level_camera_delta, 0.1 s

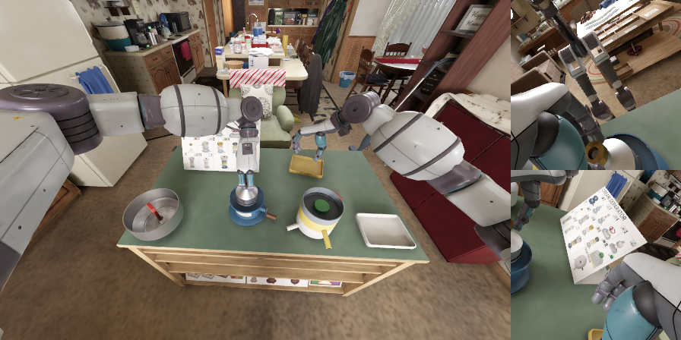R 211 447 547, 0 100 0, -77 0 64, 62, tips 21 17 153, 29 99 154, 6 99 154. L -37 484 423, -1 100 0, -10 0 99, 26, tips 16 -33 152, 31 -78 154, 6 -80 154. Base. Head 0 45. Camera 1458, 0 71 71, 100 0 0

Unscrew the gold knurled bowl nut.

R500499500500500500500t500500500i500500500m500500500 L501500500500482499485t512465488i498522492m501512496 B500500500
